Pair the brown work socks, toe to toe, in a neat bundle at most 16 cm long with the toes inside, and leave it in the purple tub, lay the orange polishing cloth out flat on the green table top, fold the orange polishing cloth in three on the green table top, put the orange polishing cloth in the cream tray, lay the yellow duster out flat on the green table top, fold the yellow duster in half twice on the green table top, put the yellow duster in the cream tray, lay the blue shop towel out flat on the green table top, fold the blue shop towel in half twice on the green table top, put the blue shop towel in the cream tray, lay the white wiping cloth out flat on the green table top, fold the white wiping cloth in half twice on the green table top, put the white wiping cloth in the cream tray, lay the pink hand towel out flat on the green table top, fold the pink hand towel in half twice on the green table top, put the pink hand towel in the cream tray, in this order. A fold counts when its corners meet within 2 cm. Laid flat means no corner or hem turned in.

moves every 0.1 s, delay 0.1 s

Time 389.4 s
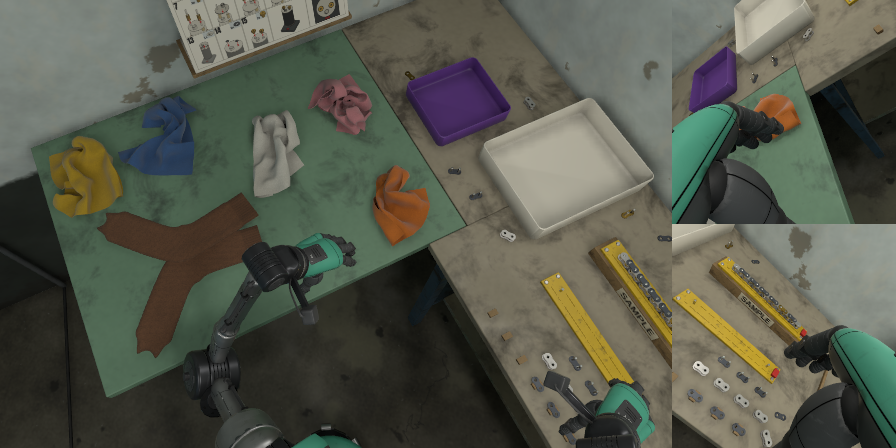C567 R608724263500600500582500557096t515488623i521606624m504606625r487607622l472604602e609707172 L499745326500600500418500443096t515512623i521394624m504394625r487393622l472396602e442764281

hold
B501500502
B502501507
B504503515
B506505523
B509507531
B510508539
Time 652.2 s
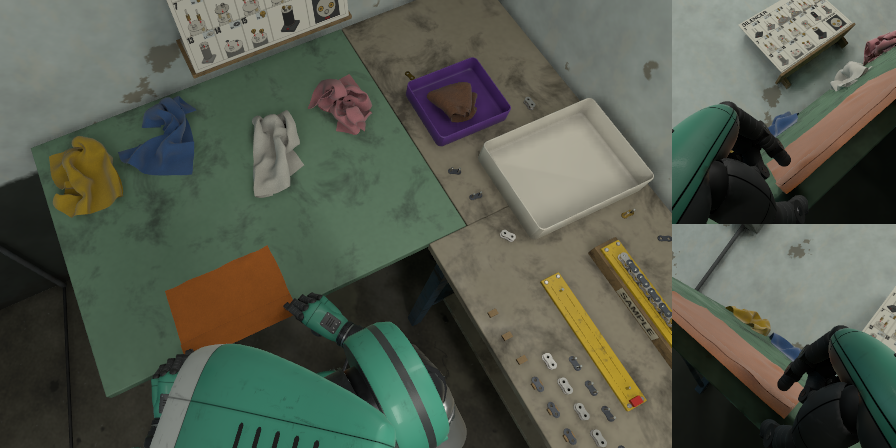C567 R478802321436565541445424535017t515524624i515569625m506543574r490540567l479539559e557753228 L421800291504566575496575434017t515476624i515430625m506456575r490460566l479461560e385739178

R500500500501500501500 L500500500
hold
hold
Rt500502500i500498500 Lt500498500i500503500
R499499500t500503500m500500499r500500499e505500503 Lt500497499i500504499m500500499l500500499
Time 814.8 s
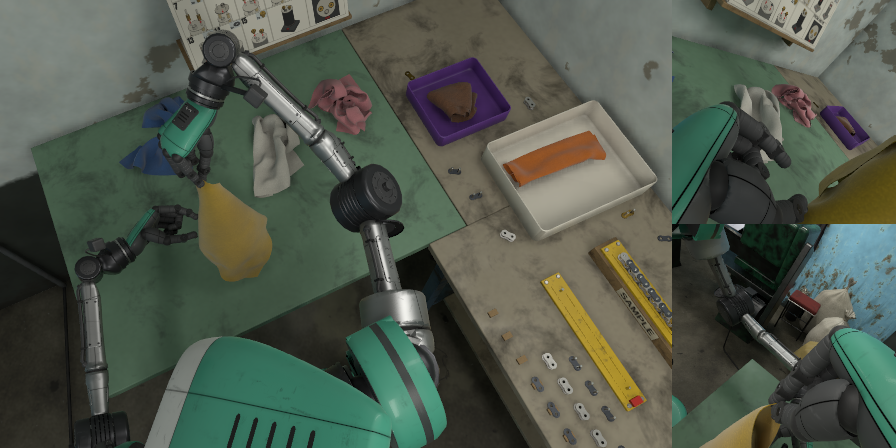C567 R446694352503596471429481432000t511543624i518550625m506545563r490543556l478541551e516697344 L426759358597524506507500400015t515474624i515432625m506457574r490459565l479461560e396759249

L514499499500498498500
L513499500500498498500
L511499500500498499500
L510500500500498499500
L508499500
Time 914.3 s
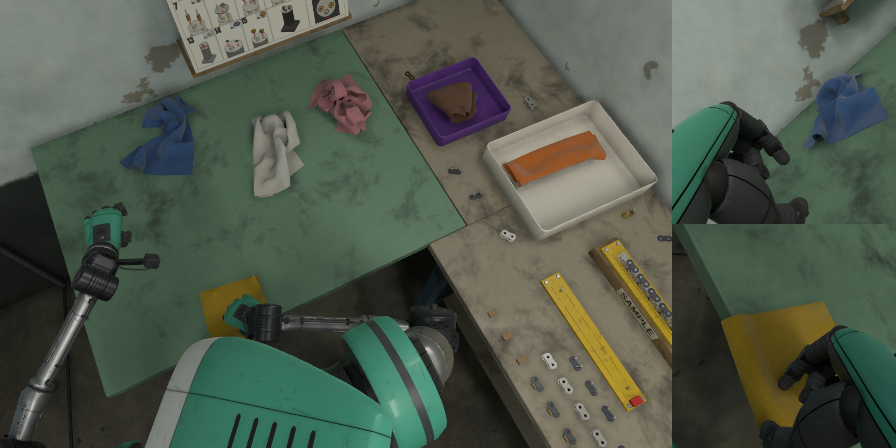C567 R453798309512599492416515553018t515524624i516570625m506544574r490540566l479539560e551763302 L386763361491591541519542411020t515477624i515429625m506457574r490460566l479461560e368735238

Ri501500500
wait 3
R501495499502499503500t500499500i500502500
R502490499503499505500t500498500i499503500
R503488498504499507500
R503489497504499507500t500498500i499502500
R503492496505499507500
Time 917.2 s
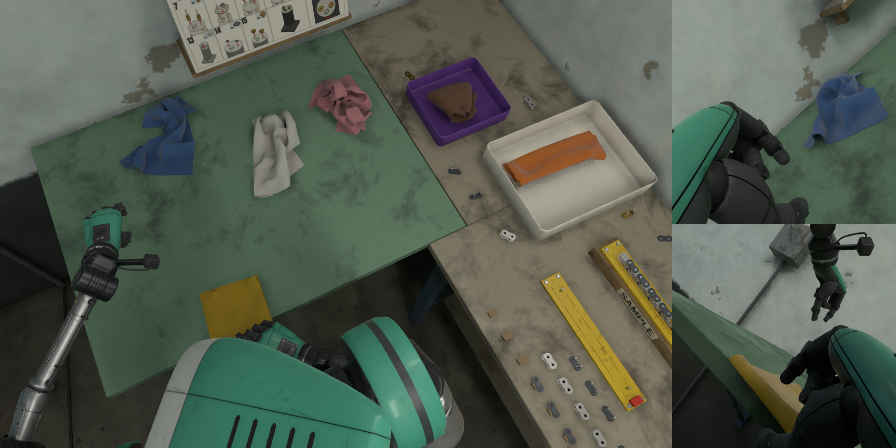C567 R453800303430565530440424525029t514517624i515577625m506544574r490540566l479539560e556753231 L386763361491591541519542411020t515477624i515429625m506457574r490460566l479461560e368735238

R493501504e495507506
R491499506
R490499507e505509515
R489499509
R488499509e505510520
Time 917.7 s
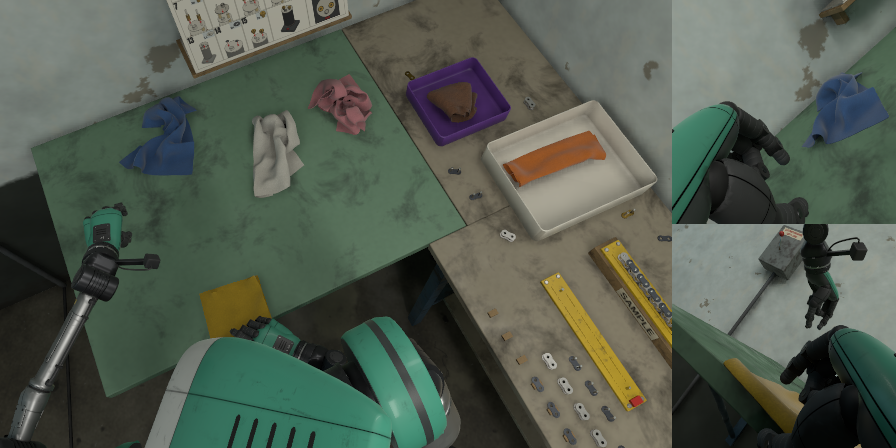C567 R449801306428562531443422524029t514517624i515577625m506544574r490540566l479539560e555758236 L386763361491591541519542411020t515477624i515429625m506457574r490460566l479461560e368735238

R491499507
R496499503
hold
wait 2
R502500500t501504500i500496500
R504500500t501503500i501497500e507499503
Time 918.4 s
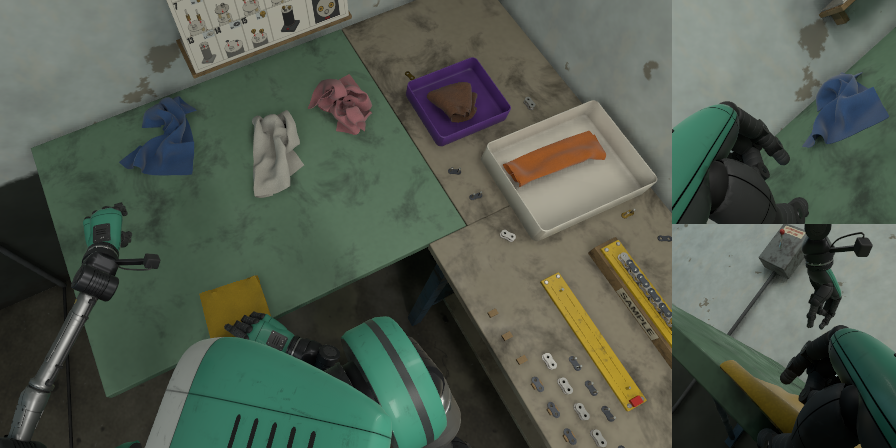C567 R447800308428562531443422524028t514517624i515577625m506544574r490540566l479539560e555759239 L386763361491591541519542411020t515477624i515429625m506457574r490460566l479461560e368735238

R505499500t501508499i501493499m500500498r500500498l500500498
R505499499t500503500i500497500m500500501r500501500l500501500
R504499499t500507501i500493501m500500501r500500501l500500501e506498502
R503499499t500499501i500501501r500500501l500500501
R503499500t500505499i500494499m500500499r500500499l500500499
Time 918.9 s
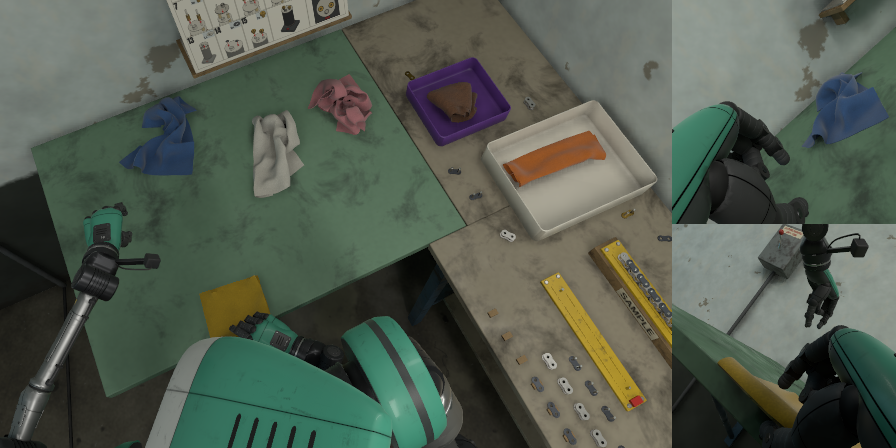C567 R449800308428562531443422524016t515525624i515569626m506544574r490540566l479539560e559759241 L386763361491591541519542411020t515477624i515429625m506457574r490460566l479461560e368735238

R503500500t500503500i500495500m499500500r500500499l500500499
Rt500508500i500492500l500500501
Rt500508500i500496500m500500501r500500501l500500501
Rt500504500i500494500
Rt499503500i500495500
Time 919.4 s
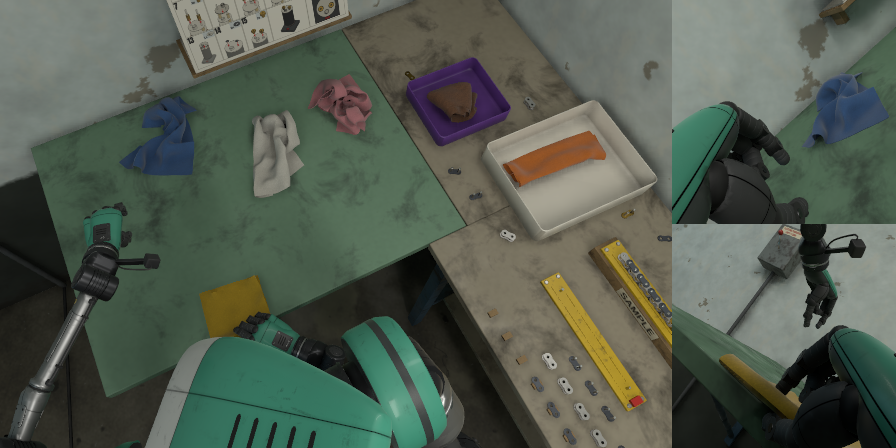C567 R449800308428562531443422524005t515533624i516562625m506543574r490540566l479539560e559758241 L386763361491591541519542411020t515477624i515429625m506457574r490460566l479461560e368735238

R501500500t499503500i500495500
Rt500504500i501494500
Rt500504500i500495500
Rt500504500i501494499
Rt500505500i501493499
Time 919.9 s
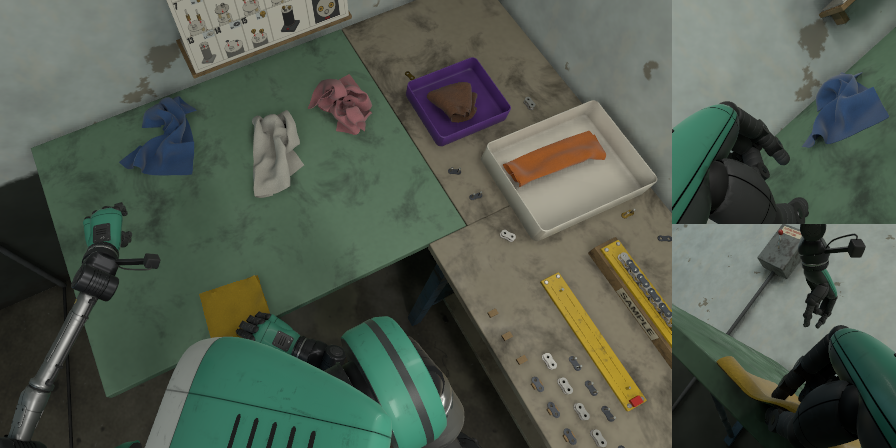C567 R450800308428562531443422524000t515536625i516555626m506544574r490540566l479539560e559758241 L386763361491591541519542411020t515477624i515429625m506457574r490460566l479461560e368735238

Rt500506500
Rt500507499i500497499
Rt500507499
Rt500509497i501492497m500500499r500500499l500500499
Ri502491497m500500497r500500497l500500497
R499498500500501500500t501510496i502490497l501500497
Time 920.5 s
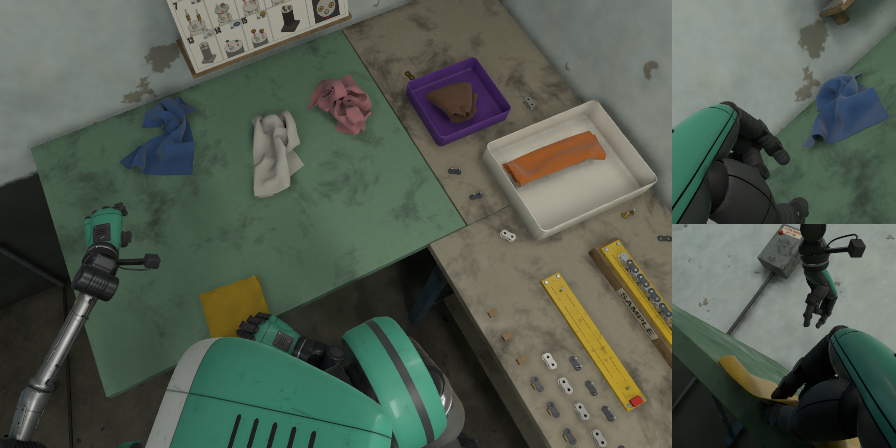C567 R450800308428562531443422524000t515538626i516555626m506544574r490540566l479539559e559758241 L386763361491591541519542411020t515477624i515429625m506457574r490460566l479461560e368735238

R499495501500502500500m500500497r500500497
R499493502500503500500i501490497m500500497r500500497l501501498e502498499
R500491503500503500500i501490497m500500497r500500497l500500498
R499490504500503500500t500512497i501490497m500500497r500500497l500500498
R499489505500503500500t500511497i501491497m500500497r500500497l500500498
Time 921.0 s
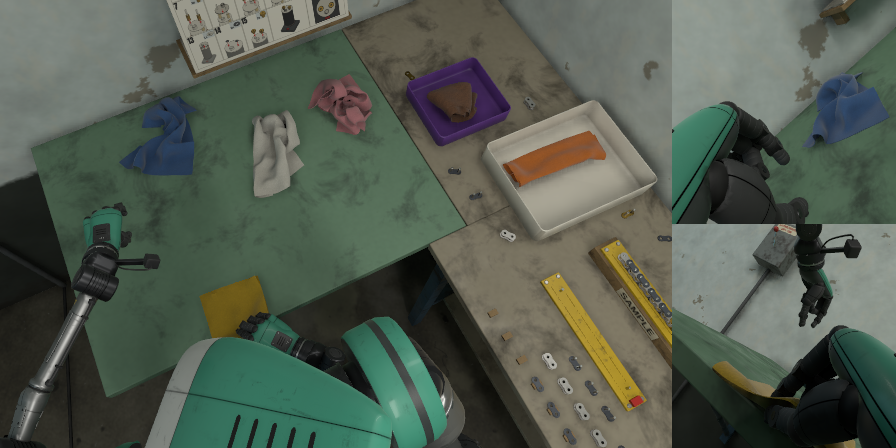C567 R450797308429562534444422526000t515537625i516553626m506544569r490540561l479540555e560757240 L386763361491591541519542411020t515477624i515429625m506457574r490460566l479461560e368735238

R498487505500504500500t500509498i501493498m500500497r500501498l500501498
R498485506499505499500t500510497i501493498m500500499
R497482508499505499500i501493498l500501500
R497481510499505498500
R496479512500505498500r500501501
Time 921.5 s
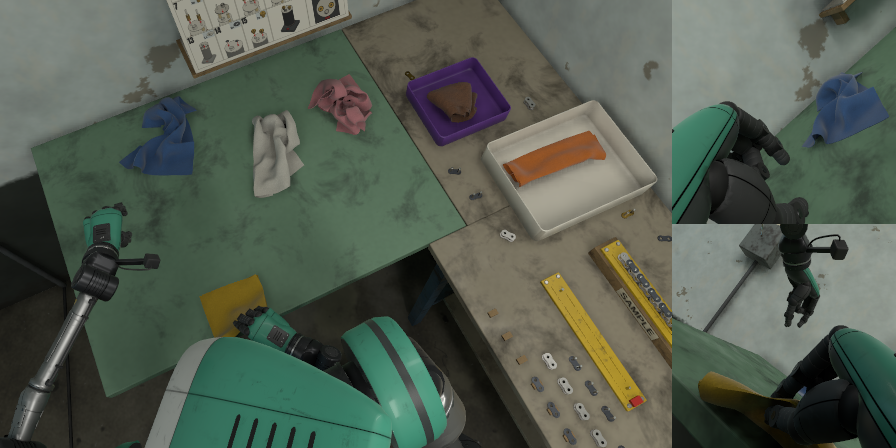C567 R449790312433563538445423531000t515537626i516553626m506544566r490541559l479541553e561757241 L386763361491591541519542411020t515477624i515429625m506457574r490460566l479461560e368735238

R495478513500505498500
R495477514499505499500m500500501
R495478515499505499500
R495479515499505499500
R496480516499506498500
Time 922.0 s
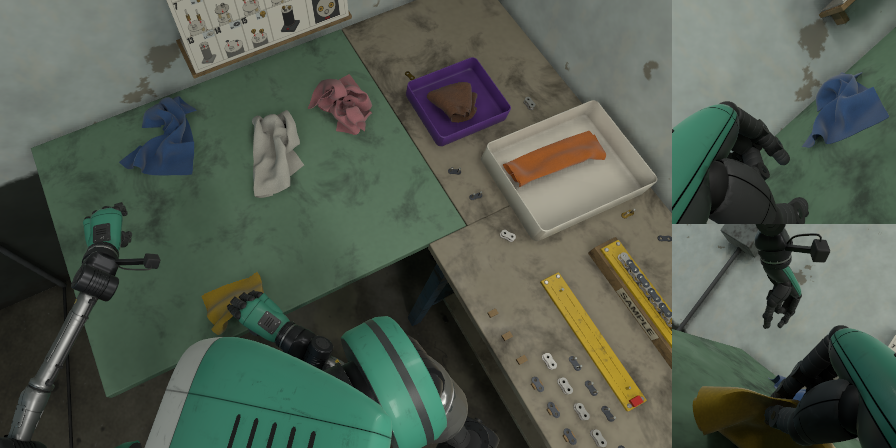C567 R446779319438566543446425537000t515537626i516553626m506544567r490542559l479541554e564760252 L386763361491591541519542411020t515477624i515429625m506457574r490460566l479461560e368735238

R496481517498506497500
R496482518498506497500
R496482519498506498500
R496482519498507498500
R496482519498507498500
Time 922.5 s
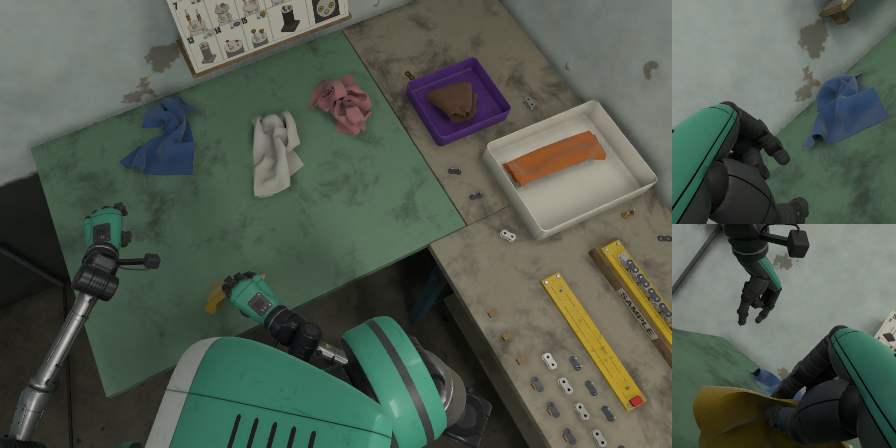C567 R445770328446570547447428545000t515537626i516553626m506544567r490542559l479541554e561765264 L386763361491591541519542411020t515477624i515429625m506457574r490460566l479461560e368735238

R497483520498506498500
R499483521498508498500
R500483522498511497500e477510511
R502482523498514498500
R504482524498515498500
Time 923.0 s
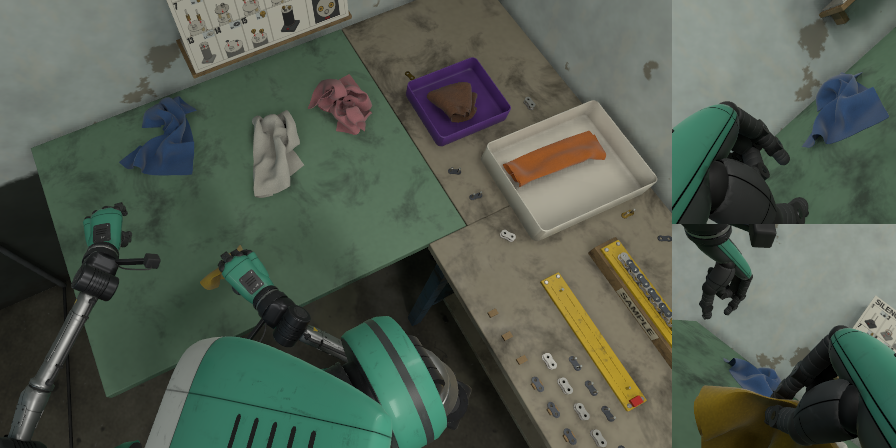C567 R444762339456574551452432556000t515537626i516553626m506544567r490542559l479541554e551769271 L386763361491591541519542411020t515477624i515429625m506457574r490460566l479461560e368735238

R506483526497515498500e470508510
R508483527497515498500e474506519
R508486523498512498500e481503520
R505492512499507499500
hold
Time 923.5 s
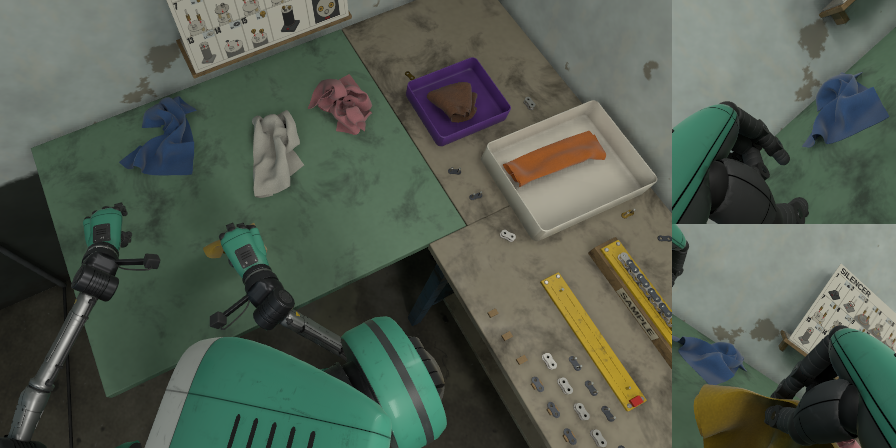C567 R448754351471577557464436569000t515537626i516553626m506544567r490542560l479541554e540772277 L386763361491591541519542411020t515477624i515429625m506457574r490460566l479461560e368735238

hold
hold
hold
hold
hold
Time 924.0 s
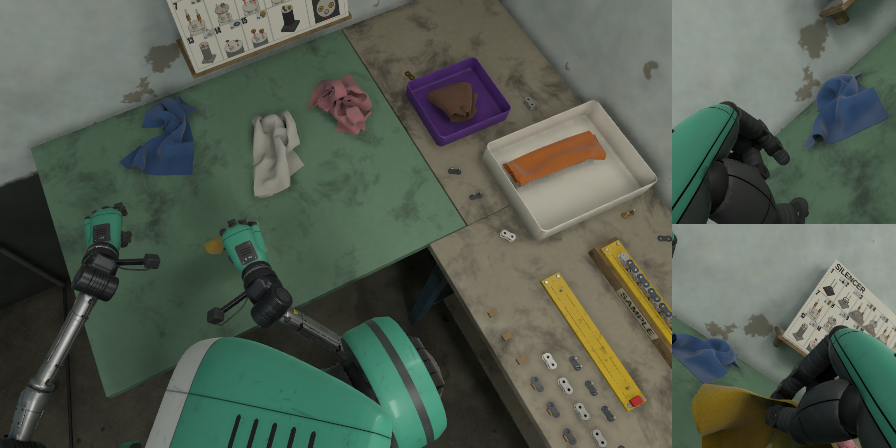C567 R448754351472577557465436569000t515537626i516553626m506544567r490542560l479541554e540772277 L386763361491591541519542411020t515477624i515429625m506457574r490460566l479461560e368735238

hold
hold
hold
hold
hold
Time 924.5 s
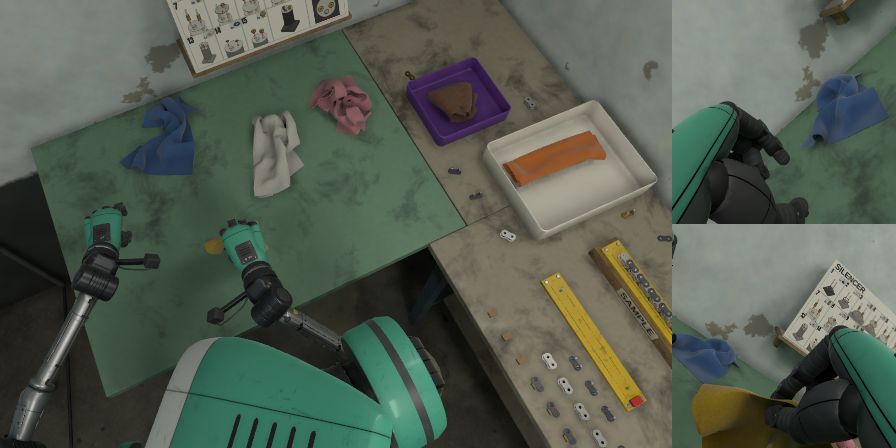C567 R448754351471577557465436569000t515537626i516553626m506544567r490542560l479541554e540772277 L386763361491591541519542411020t515477624i515429625m506457574r490460566l479461560e368735238

hold
hold
hold
hold
hold
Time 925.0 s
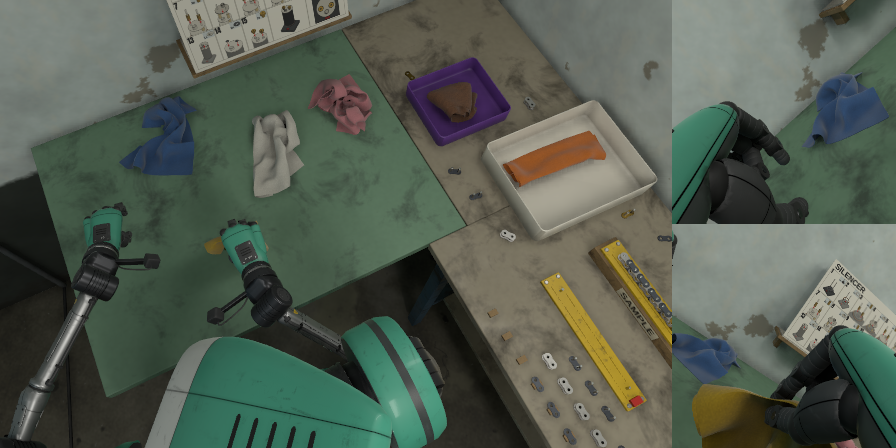C567 R448754351471577557465436569000t515537626i516553626m506544567r490542560l479541554e540772277 L386763361491591541519542411020t515477624i515429625m506457574r490460566l479461560e368735238

hold
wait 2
B500498498
B503487490
B506472477
B509457464
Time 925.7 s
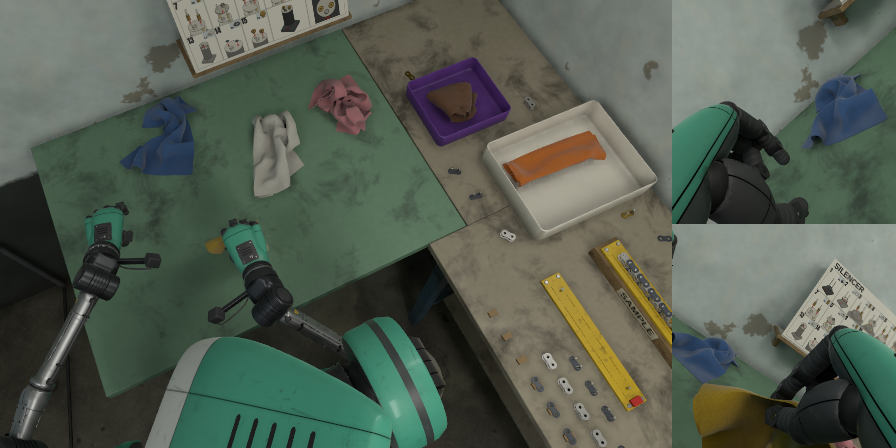C567 R451754353473577558466436569000t515537626i516553626m506544567r490542560l479541554e545772278 L390763363492591542518542411020t515477624i515429625m506457574r490460566l479461560e372735245

B509449457
B510447456
B508454461
B506466471
B503483485
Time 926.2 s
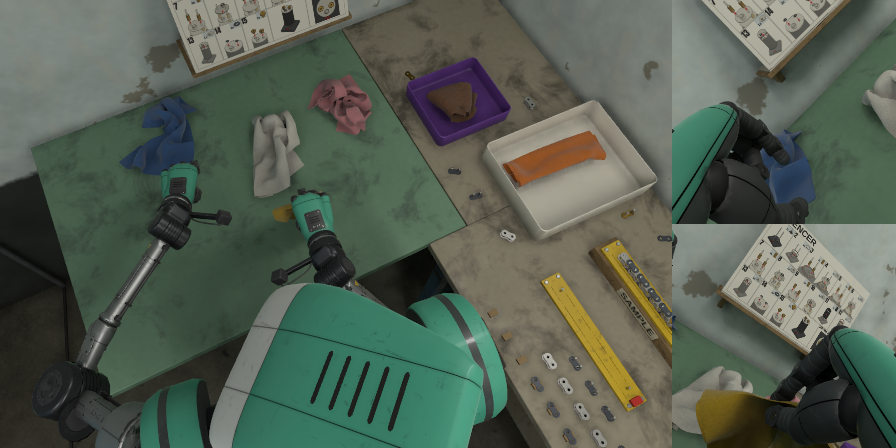C567 R489755372480577560477437574000t515537626i516553626m506544567r490542560l479541554e568772283 L430763391497591541505541409020t515477624i515429625m506457574r490460566l479461560e393735273

hold
hold
hold
R501500501
hold
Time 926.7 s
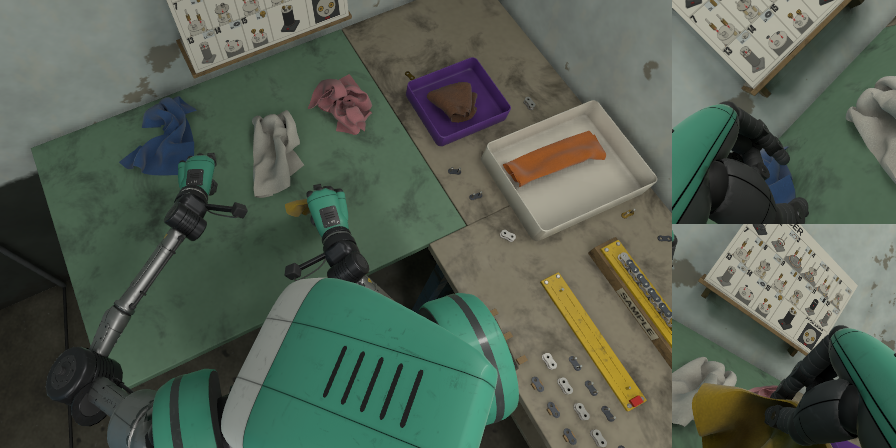C567 R491754372482577561477436574000t515537626i516553626m506544567r490542560l479541554e569772283 L432763392498591542504542409020t515477624i515429625m506457574r490460566l479461560e394735275

hold
hold
hold
hold
hold
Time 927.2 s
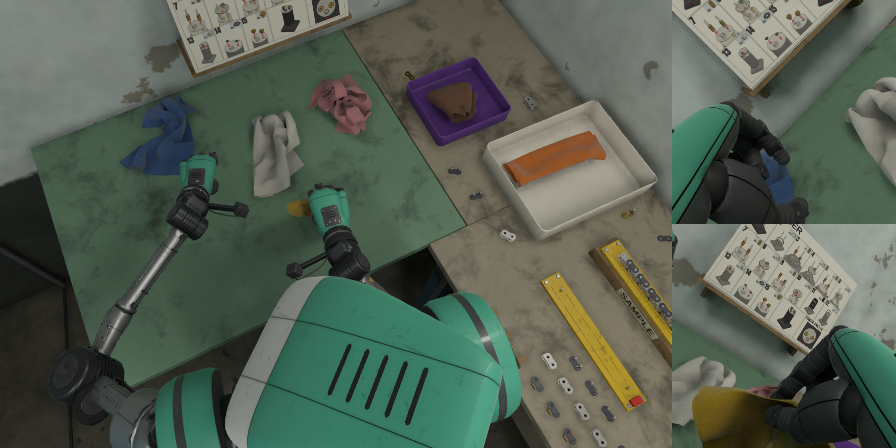C567 R491754372482577561477436574000t515537626i516553626m506544567r490542560l479541554e569772284 L433763392498591542504542409020t515477624i515429625m506457574r490460566l479461560e394735275

hold
hold
hold
R515495507498504500500
R530491514496508500500
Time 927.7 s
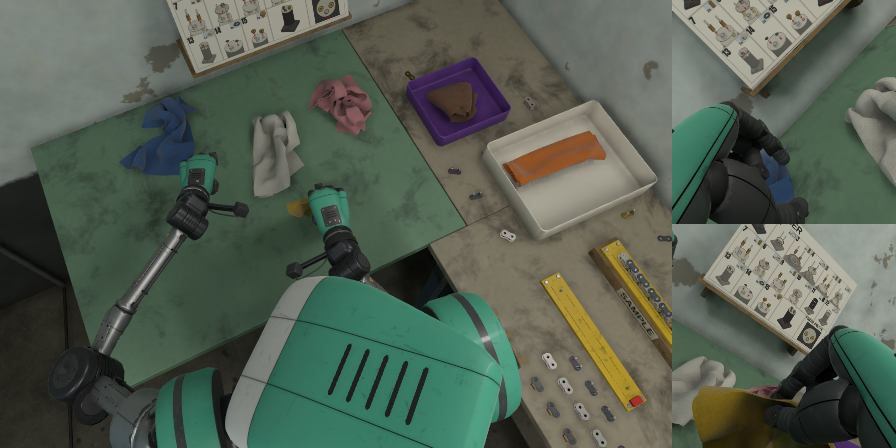C567 R492754372482577561478436574000t515537626i516553626m506544567r490542560l479541554e569772284 L433763392498591542504542409020t515477624i515429625m506457574r490460566l479461560e394735275

R539489518494510500500t501511497
R540490517494510499500t501512496i502491497m500500499r499500499
R541489516494511499500t500510497i501492498
R541489515495511499500e502499512
R540490515495511500500t500511497i501491497
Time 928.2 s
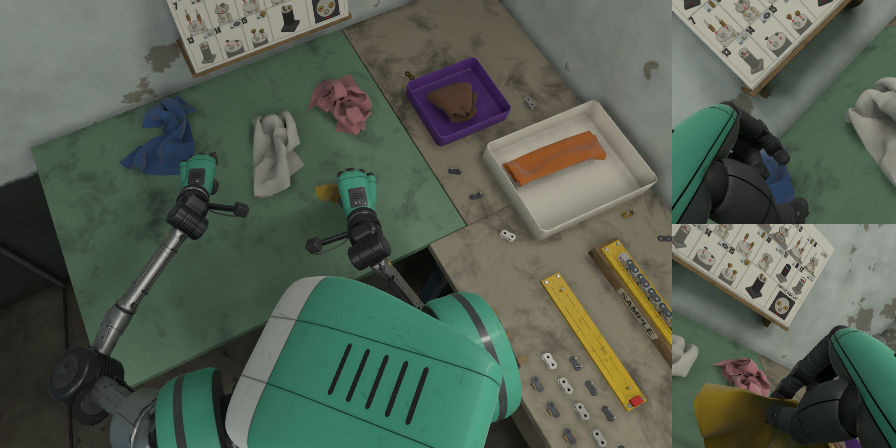C567 R512749381492583555491444582000t515537625i516553626m506544566r490542559l478541553e570771288 L433763392498591542503542409020t515477624i515429625m506457574r490460566l479461560e394735275

R541492516494510499500t501511497i501493498
R541492516494510499500
R542493515494511499500i501492498
R542495514495511500500t501513496i502491497
R543497514495511500500t501511497i502492497
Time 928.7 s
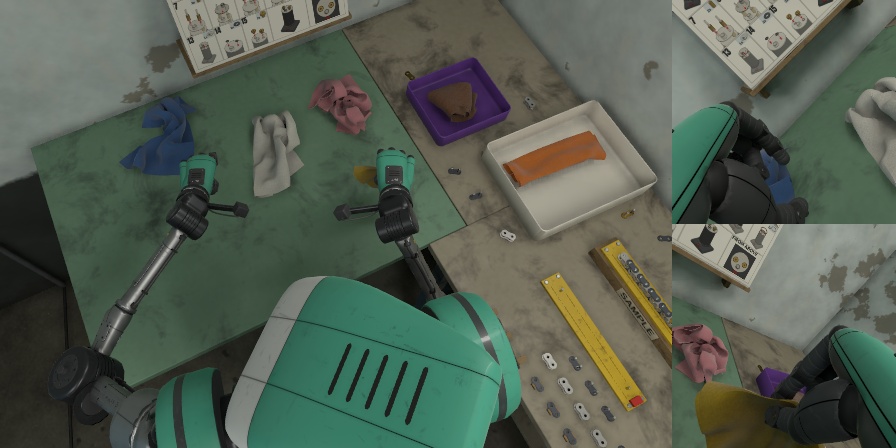C567 R533746389502588547506453588000t515537626i516553626m506544566r490542559l478541553e570771294 L433763392498591542503542409020t515477624i515429625m506457574r490460566l479461560e394735275

R544498513496510500500t501512497i502490497e508496510
R545498512497510500500t501513496i501489496m500501499r500501499l500500499
R546499511498511500500t501513496i501487496m500501498r500501498l500500498
R547499509499511500500t501512496
R549499508499511500500t501514496m500500498l500501499
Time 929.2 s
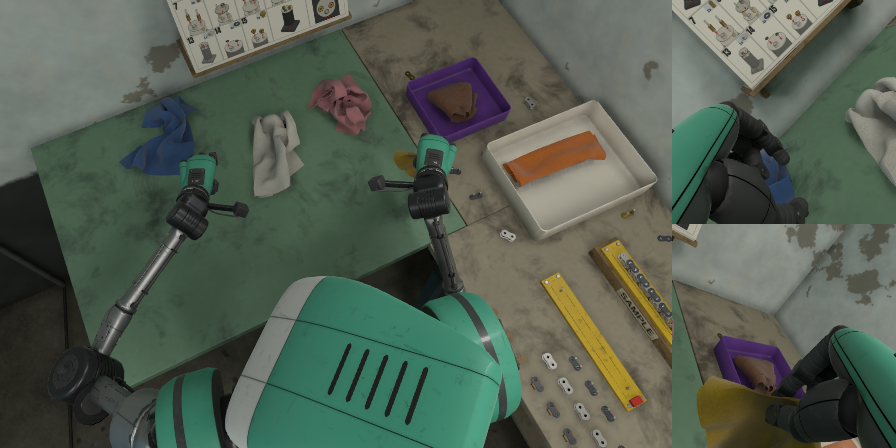C567 R555745395509591541522458588000t515538626i516554626m506545565r490542557l478541552e574769298 L433763392498591542503542409020t515477624i515429625m506457574r490460566l479461560e394735275

R550499507498510500500t501515495i502486495r500501499
R551499506498510500500t502516494i503485494
R551499506498511500500
R551498506499511501500r500500499e512495505
R551498505499510501500
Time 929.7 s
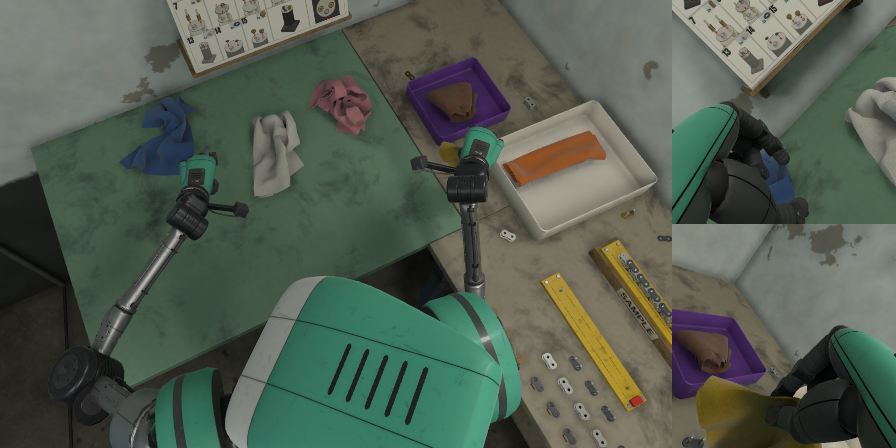C567 R581745398515592536538461584000t515538625i518554626m506545563r490543556l478542551e578767300 L433763392498591542503542409020t515477624i515429625m506457574r490460566l479461560e394735275

R551498504499510500500
R549498504498511500500
R548498505498511500500
R547499506498511500500
R545500506499510500500
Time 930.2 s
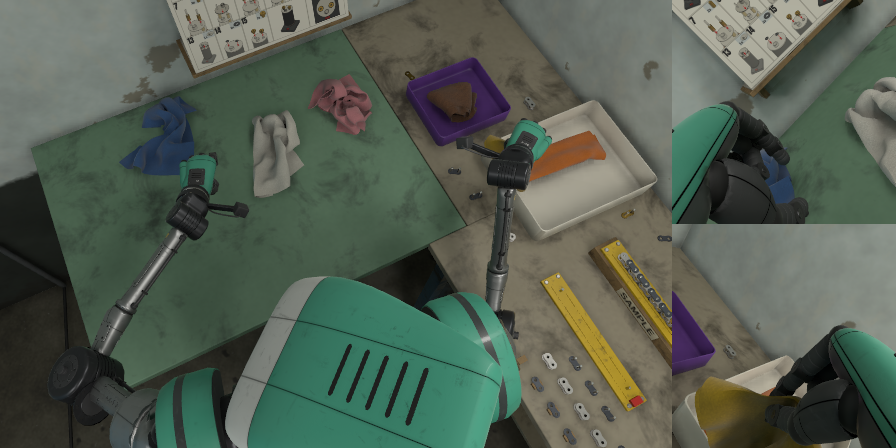C567 R606744401520593530553464577000t516538625i518554626m506545563r490543556l478542551e583764305 L433763392498591542504542409020t515477624i515429625m506457574r490460566l479461560e394735275

R542500506499510500500
R541500506499509501500
R541499507499508500500e513489510
R540500507500507500500
R541501507500506500500
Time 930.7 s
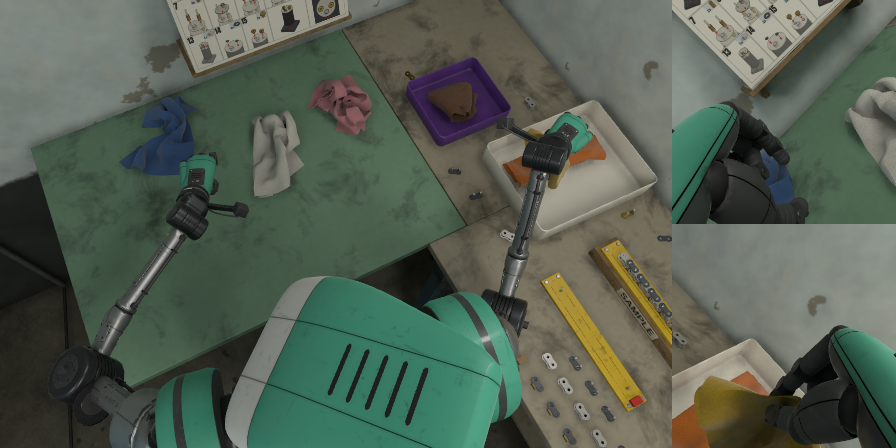C567 R628745404523594524565466568000t515538625i518553626m506545563r490543556l478542551e589759310 L433763392498591542504542409020t515477624i515429625m506457574r490460566l479461560e394735275

R540503507500506500500
R539503507500506500500
R538503508500507500500t501516495
R537503508500507500500
R535504507500507500500
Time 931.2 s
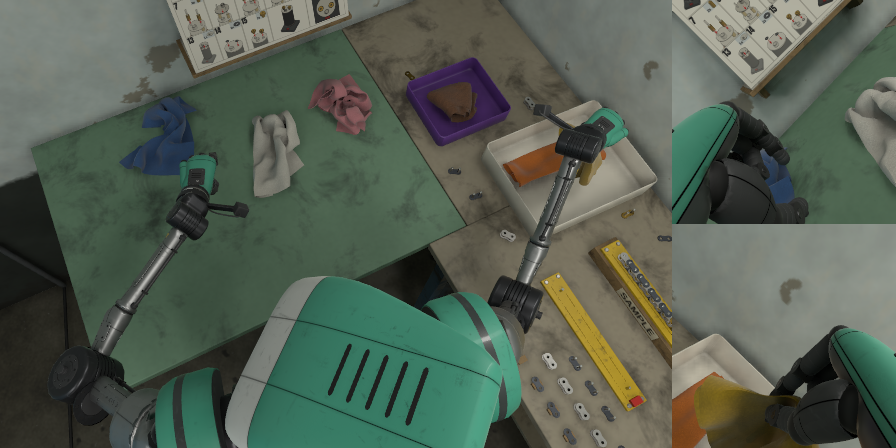C567 R648746408524595521572468561000t515538625i518554626m506545563r490543556l478542551e594753316 L433763392498591542504542409020t515477624i515429625m506457574r490460566l479461560e394735275

R533504506500506500500
R531505506500506500500
R528505506500506500500
R524505507500507500500
R521506507500506500500
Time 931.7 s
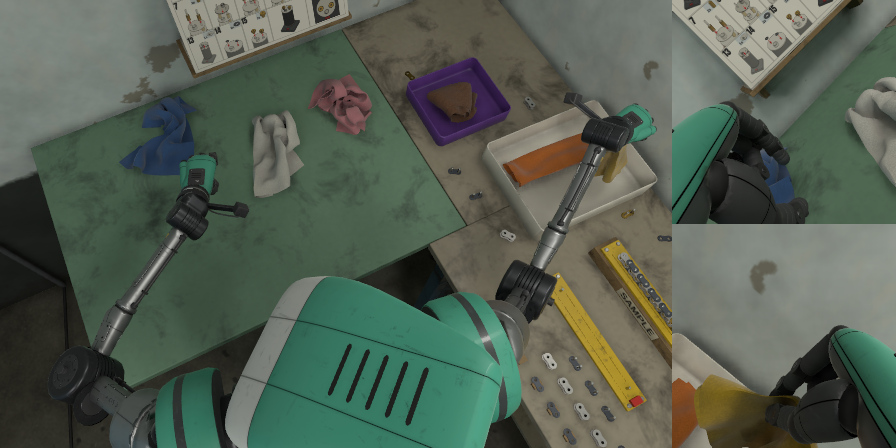C567 R664749411526595517579469553000t515538625i518554626m506545563r490543556l478542551e598745322 L433763392498591542503542409020t515477624i515429625m506457574r490460566l479461560e394735275

R517507507500504499500
R516508506500503499500
R514509505
R514511504500501500500t501515495i501486495l500500499
R512511504500501500500t501513496i501487496
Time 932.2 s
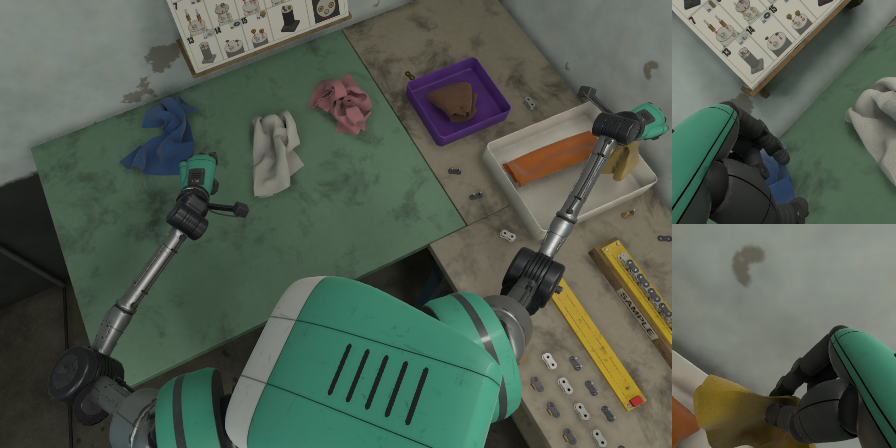C567 R672753414527595515582469548000t515538625i518554626m506545563r490543556l478542551e600740325 L433763392498591542503542409020t515477624i515429625m506457574r490460566l479461560e394735275

R511512504t500510497i500490497l501500500
R509514504501501499500t500509497i500491497m500500501r500499501l501499501
R507514503m500500502r500499502l501499502
R504509501500501500500m500500503r500499503l501499502
hold
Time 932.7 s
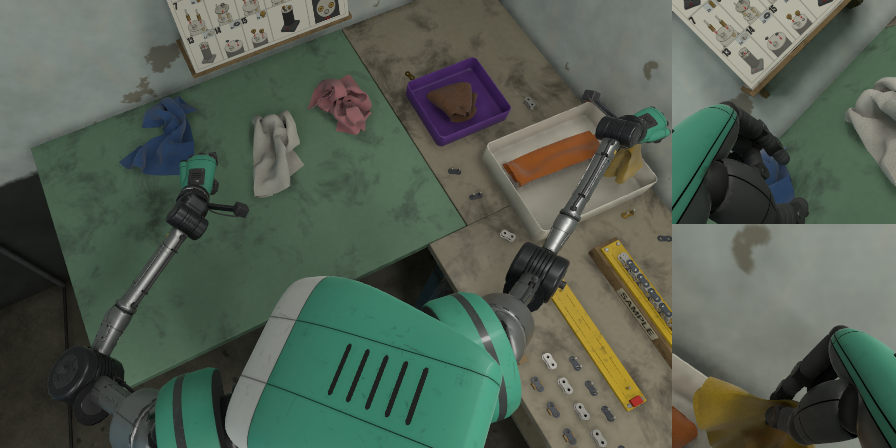C567 R677760416527595515583469547000t514536626i517552626m506544565r490542557l478541552e600738326 L433763392498591542503542409020t515477624i515429625m506457574r490460566l479461560e394735275

Rl500500501
hold
hold
hold
hold
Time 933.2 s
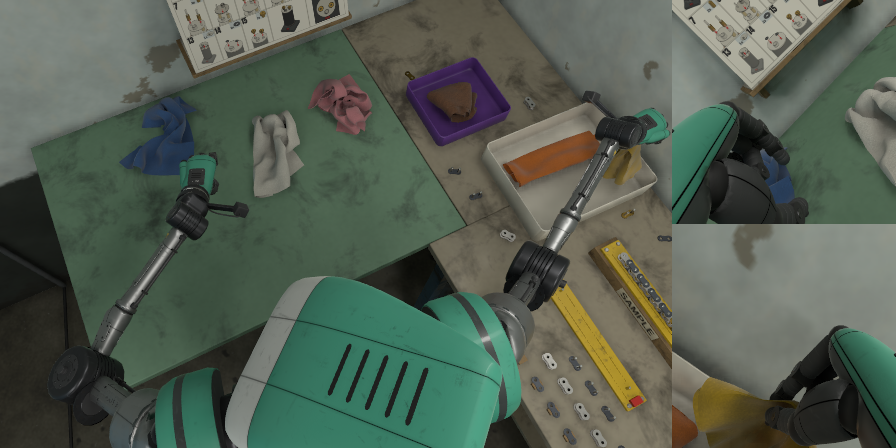C567 R677760416527595515583469546000t514536626i517552626m506545566r490542559l478541553e600738326 L433763392498591542504542409020t515477624i515429625m506457574r490460566l479461560e394735275

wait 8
R504503501501500499500
R508507502
R509509502501500499500
R507508502501500498500
R504509501
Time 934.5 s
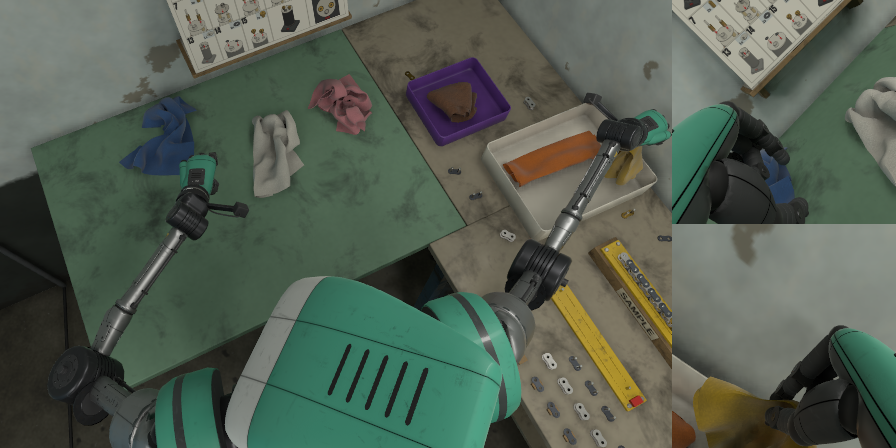C567 R680763417528595516583468546000t514536626i517552626m506545566r490542559l478541553e601737327 L433763392498591542503542409020t515477624i515429625m506457574r490460566l479461560e394735275

R502509500501500498500
R499509498501500498500
R497509497502500497500
R495508496502500497500
R493508496502500497500
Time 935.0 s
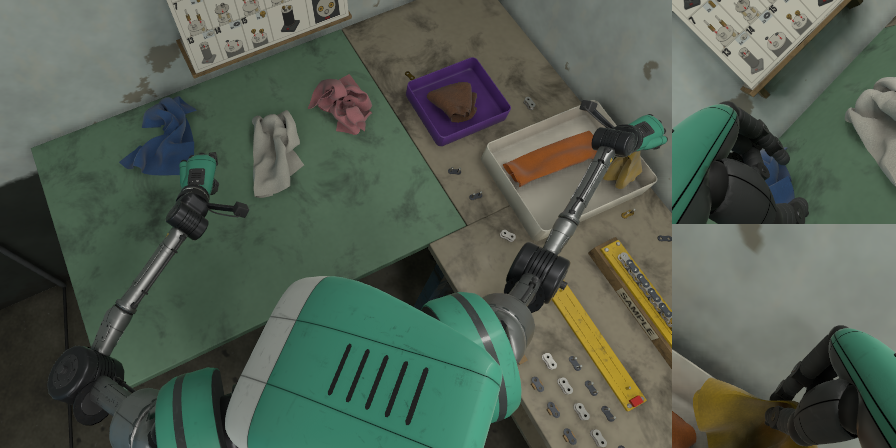C567 R680767417532593518581463545000t514536626i517552626m506545566r490542559l478541553e600741324 L433763392498591542503542409020t515477624i515429625m506457574r490460566l479461560e394735275

R490508495501500497500
R489509494501500497500
R488510493501500497500
R488512492502500497500
R486513492502500497500
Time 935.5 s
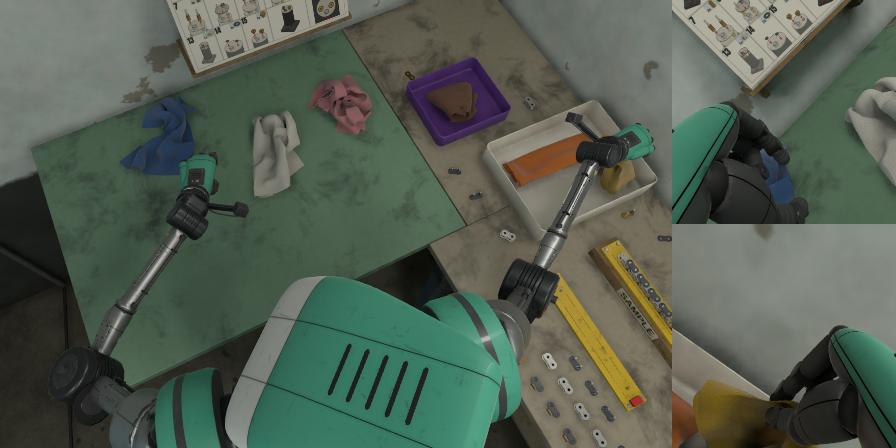C567 R675772414537591520579458544000t514536626i517552626m506545566r490542559l478541553e597749318 L433763392498591542504542409020t515477624i515429625m506457574r490460566l479461560e394735275

R485513492502500497500e493517483
R483513492502500497500
R483514491501500497500
R483514491501500497500
R484514492502501497500
